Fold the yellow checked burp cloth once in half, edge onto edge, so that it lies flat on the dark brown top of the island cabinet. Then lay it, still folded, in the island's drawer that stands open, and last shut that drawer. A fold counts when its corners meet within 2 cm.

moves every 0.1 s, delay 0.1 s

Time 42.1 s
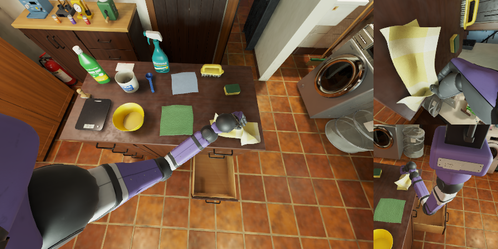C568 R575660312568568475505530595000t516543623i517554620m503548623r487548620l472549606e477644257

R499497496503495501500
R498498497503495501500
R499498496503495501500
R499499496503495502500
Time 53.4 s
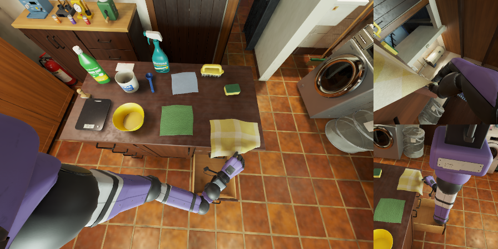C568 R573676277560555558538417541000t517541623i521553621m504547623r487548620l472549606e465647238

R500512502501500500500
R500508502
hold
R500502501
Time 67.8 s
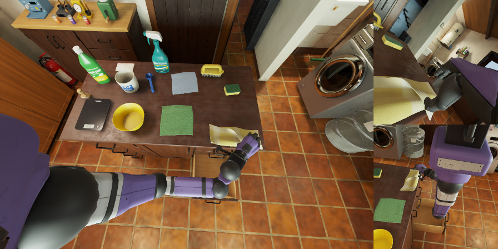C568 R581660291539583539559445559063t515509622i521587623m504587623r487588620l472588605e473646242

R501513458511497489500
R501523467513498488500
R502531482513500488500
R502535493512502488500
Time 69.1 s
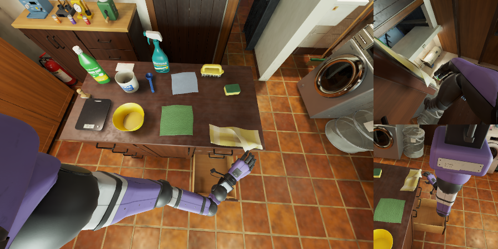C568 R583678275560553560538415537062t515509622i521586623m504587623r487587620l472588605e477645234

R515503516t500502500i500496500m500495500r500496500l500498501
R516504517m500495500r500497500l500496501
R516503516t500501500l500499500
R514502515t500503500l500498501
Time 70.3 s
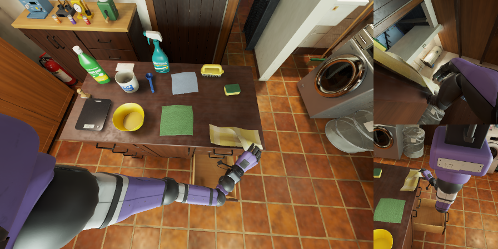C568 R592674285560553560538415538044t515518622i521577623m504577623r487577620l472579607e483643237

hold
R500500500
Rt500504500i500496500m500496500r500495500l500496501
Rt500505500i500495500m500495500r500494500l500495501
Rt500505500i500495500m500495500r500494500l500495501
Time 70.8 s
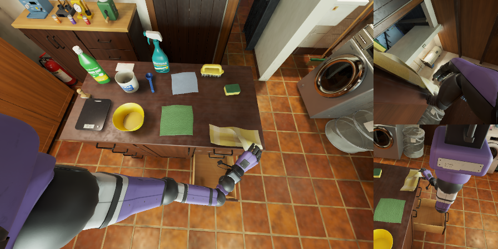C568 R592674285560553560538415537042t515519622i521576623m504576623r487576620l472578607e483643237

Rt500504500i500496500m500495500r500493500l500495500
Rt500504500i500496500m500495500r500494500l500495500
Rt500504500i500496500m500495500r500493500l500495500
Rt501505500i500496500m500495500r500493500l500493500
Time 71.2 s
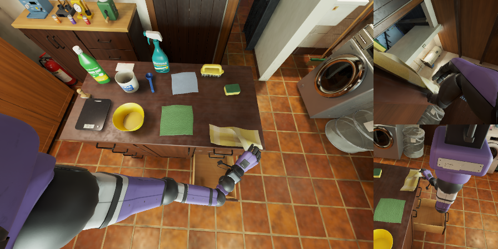C568 R592674285560553559538415538031t514523622i521569623m504569623r487567620l472571608e483643237

Rt501505500i500496500m500495500r500493500l500494500
Rt501506500i500495500m500495500r500493499l500494500
Rt501506500i500495500m500495500r500493499l500496500
Rt501507499i500495499m500495500r500494500l500496500
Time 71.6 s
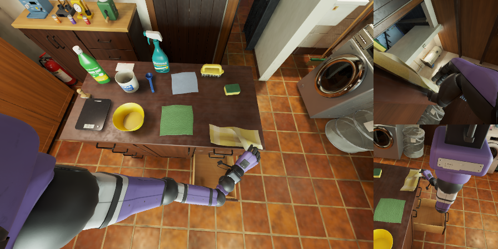C568 R592674285560553559538415538024t514525623i521565623m504563623r487559619l472564608e483643237

Rt501508499i500495499m500495500r500495500l500496500
Rt502508499m500495500r500495500l500496500
Rt502508499i500499500m500495500r500495500l500496500
Rt502508499m500495500r500495500l500496500
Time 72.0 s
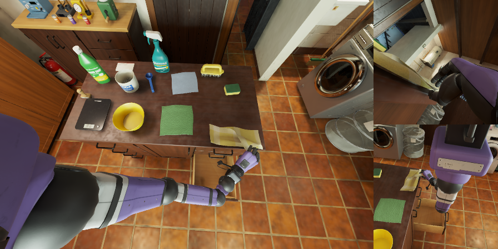C568 R592674285560553559538415538014t513529623i521559622m504556623r487551619l472559608e483643237

Rt502509499m500495500l500495499
Rt503509499i500496499m500495500l500495499
Rt502508500m500495500l500495499
Rt501505500m500495500l500499500
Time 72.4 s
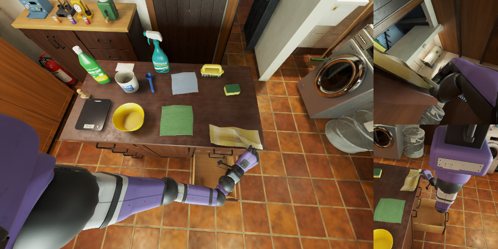C568 R592674285560553560538415538001t515538622i521557622m504551623r487548619l472552607e483643237

Rt500505500l500497499
Rt500507499
Rt500508499
Rt500503499i500502501
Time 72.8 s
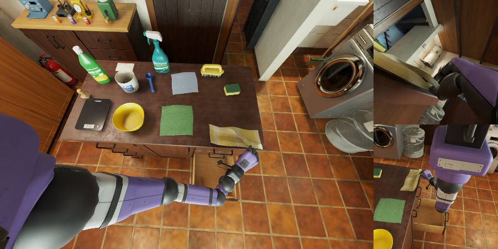C568 R592674285560553560538415537000t515539623i521557622m504551625r487548619l472550606e483643237

Rt501511495i500499499m501494497
Rt502519491i499493498m501492496
Rt503526487i499489496m501490495
Rt502522489i499489497
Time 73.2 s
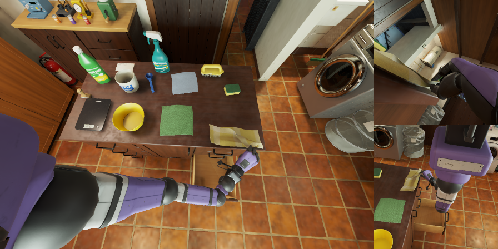C568 R592674285560553560538415537000t516545621i521558622m504547623r487548619l472549606e483643237

hold
Rm501495497
hold
hold
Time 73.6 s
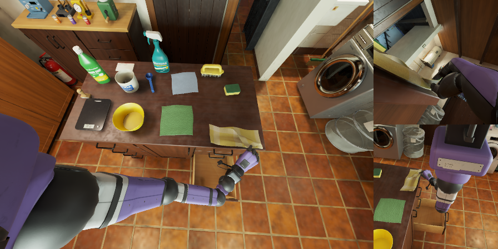C568 R592674285560553560538415537000t516546621i521559622m504545622r487548619l472549606e483643237

hold
R499500500
hold
hold
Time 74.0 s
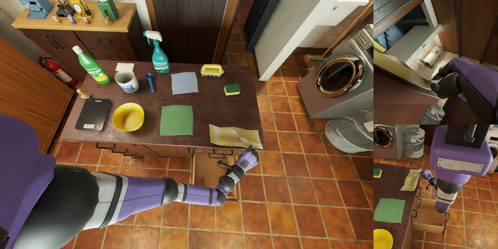C568 R592674285560553560538415537000t516546621i521559622m504545622r487548619l472549606e483643237

R500500501
hold
hold
hold
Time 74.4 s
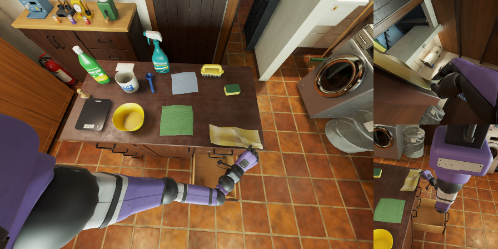C568 R592674285560553560538415537000t515547620i521559622m504545622r487548619l472549606e482643237

hold
hold
hold
hold
hold
hold
Rt503518490
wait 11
R500496501496500501500
R501493503491500501500
R503489505485500502500
R504487507481500502500
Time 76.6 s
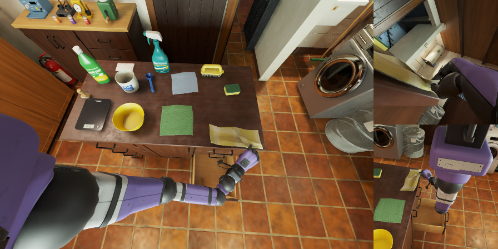C568 R592672286560559555539419545000t515547620i521559622m504545622r487548619l472549606e480644238

R505485509478500503500
R506486511476500503500
R508487512476500503500
R507489514476500503500
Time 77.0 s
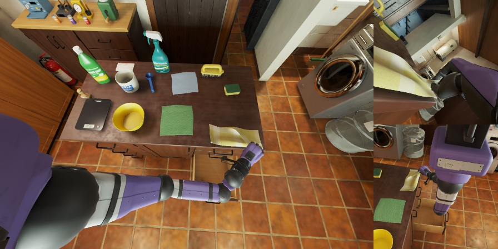C568 R594668289557574536541436565000t515547620i521559622m504545622r487548619l472549606e479645240

R508491514476500503500
R508493515476500503500
R509494515476500503500
R509496517475500503500
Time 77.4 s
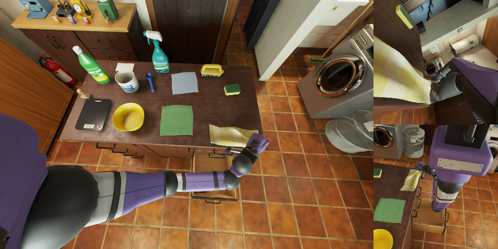C568 R597664293554584508543464583000t515547620i521559622m504545622r487548619l472549606e485643244

R510498518475500503500
R510500519476500503500
R509501517479500503500
R508502516481500502500
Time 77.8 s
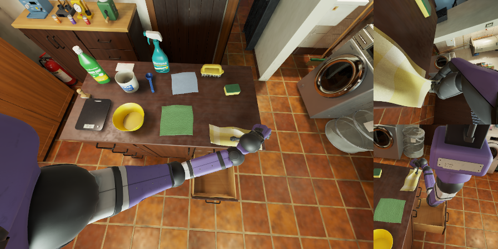C568 R601663299550584479544496590000t515547620i521559622m504545622r487548619l472549606e492639254

R508503515481500502500
R509505516481500502500
R510506517480500502500
R510508517480500502500
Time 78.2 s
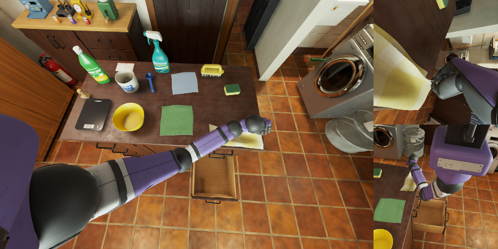C568 R604664306547577457543522587000t515547620i521559622m504545622r487548619l472549606e499632268

R511509518480501502500
R510511515481501502500
R508513512484500501500
R504515506489500501500
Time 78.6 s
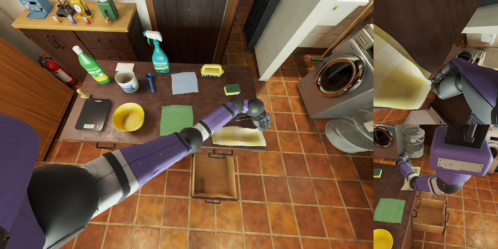C568 R608668312544564437543546578000t515547620i521559622m504545622r487548619l472549606e508617285

R502515502493500501500
R501511501
R500506500499500500500
hold
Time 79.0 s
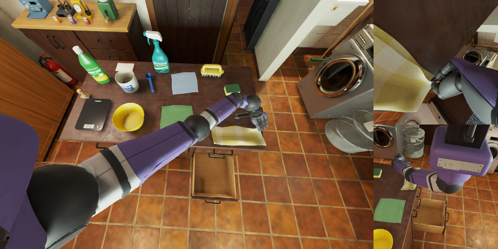C568 R609673314544557430542556572000t515547620i521559622m504545622r487548619l472549606e513608291

hold
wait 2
Rt503517492m501496498l500501501
Rt501507495i500494498m500503500r500505501l500505502
Rt500492500i500502500m499516503r500513501l499511502
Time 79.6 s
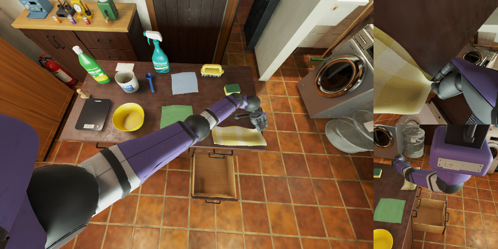C568 R609674314544557430542556572000t515547620i521559622m504545622r487548619l472550606e513608291

Rt500482502i500508501m499520501r500515500l500517501
Rt500481502i500509501m500515501r500514499l500511501
Rm501509499l501510500
Rt500495500i500502500r500505500
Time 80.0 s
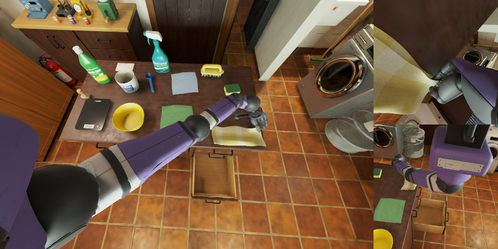C568 R609674314544557430542556572020t515530622i521566623m503564623r487565620l471566608e513608291

Rt500499500
Rl501500500
hold
hold
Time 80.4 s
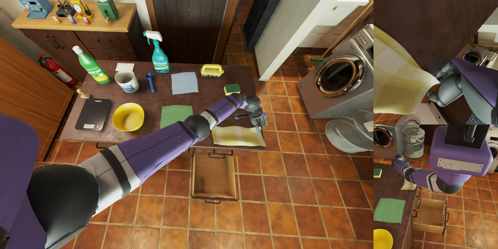C568 R609674314544557430542556572024t515528622i521567623m504567623r487568620l472570608e513608291

Rl500501500
Rl500501500
hold
R500499502
R501497508l500499500
R502494515
R500486519501500500500
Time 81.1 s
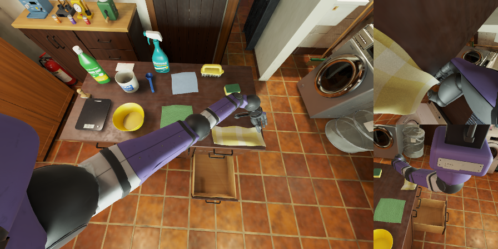C568 R610673316544557430542556572024t515528622i521567623m504567623r487568620l473569608e514604294

R497479517504501500500l500501500
R490477512508502500500l500501500
R485478507510503501500
R481479504512504501500l500501500
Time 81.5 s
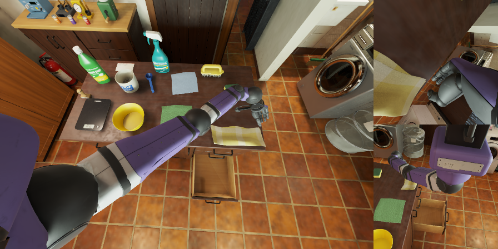C568 R608666322543561433543551574024t515528622i521567623m504567623r487568620l472570608e512605295

R476483504517505501500
R469490502521506501500l499501500
R465494501523507501500
R465494502524507501500
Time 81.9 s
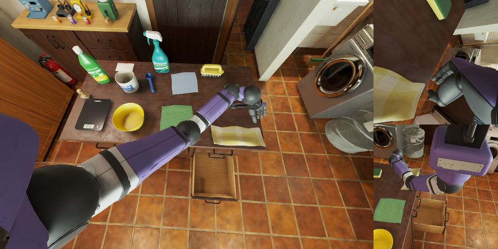C568 R596659324538578450548530582024t515528622i521567623m504567623r487568620l472571608e500623285

R463497500524507501500
R462500498523506501500
R463502497522506501500
R463504496521506501500
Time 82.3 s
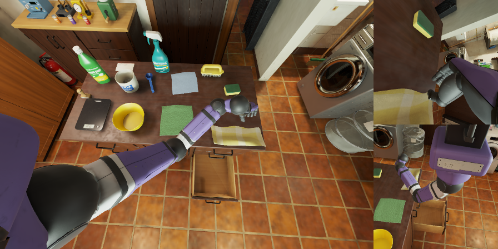C568 R582658326534590472555505584024t515528622i521567623m504567623r487568620l471571608e490635274

R461506496521506502500
R456509496523506502500
R453510496525506501500
R453511497525506501500
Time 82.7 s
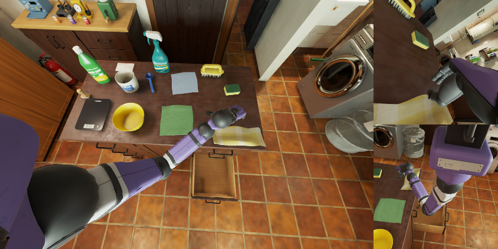C568 R564660325531595502563478575024t515528622i521567623m504567623r487568620l471571608e468646252

R460509498521505502500
R471506498516503501500
R482504499510502501500
hold
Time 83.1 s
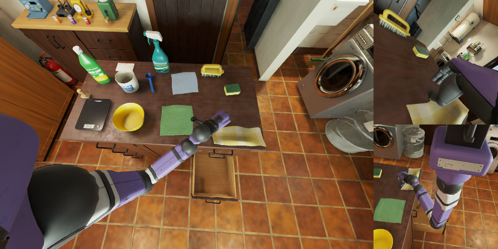C568 R549663324531592525567460562024t515528622i521567623m504567623r487568620l471571608e453648241

hold
R500500500
R499500499500500500500
R500500500
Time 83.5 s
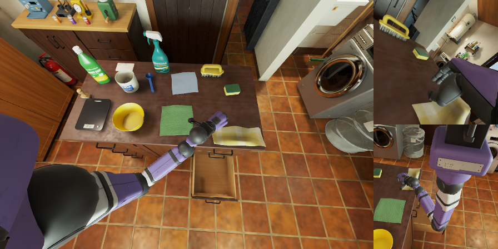C568 R548663324530591527568460561024t515528622i521567623m504567623r487568620l471571608e453648241

R501501496
R503503488
R504505478
R506506472
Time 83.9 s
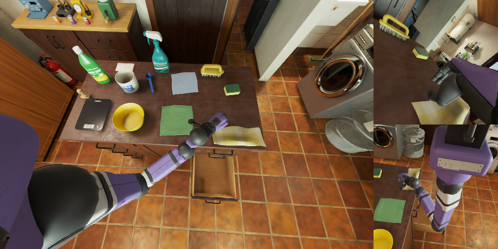C568 R548664322530591527568460561024t515528622i521567623m504567623r487568620l471571608e452648241

R506506470
R505506475
R503504483
hold
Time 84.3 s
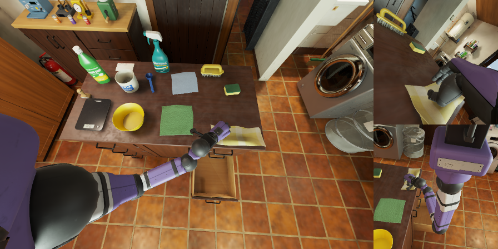C568 R551666311530591527568459561024t515528622i521567623m504567623r487568620l471571608e448648240

R501500498
hold
hold
R500506495
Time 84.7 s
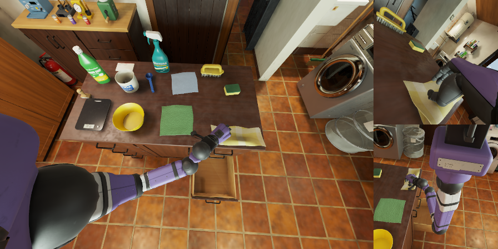C568 R551667309530591527568460561024t515528622i521567623m504567623r487568620l471571608e448648240

R499511490
R499514488
R499513490
R500510491
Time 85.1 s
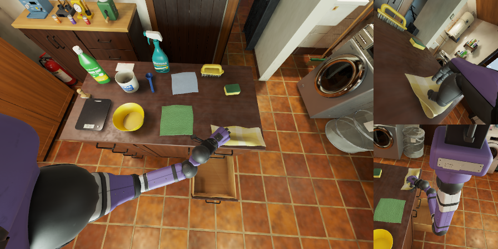C568 R551671305530591527568459561024t515528622i521567623m504567623r487568620l471571608e446648240

R499506492
R500501493
R500499492
R500499492
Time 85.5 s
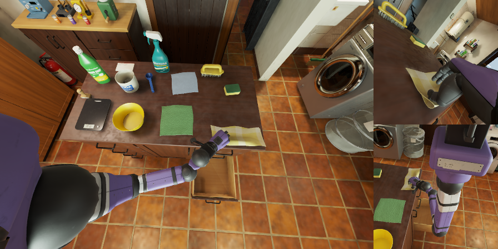C568 R551673302530591527568459561024t515528622i521567623m504567623r487568620l471571608e444647240

R500499493
R500499496
R500500498
hold
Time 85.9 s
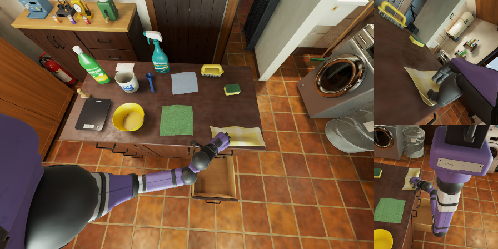C568 R551673299530591527568459561024t515528622i521567623m504567623r487568620l471571608e444647240

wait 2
R500498500
R501491501
R504482502
R515478505
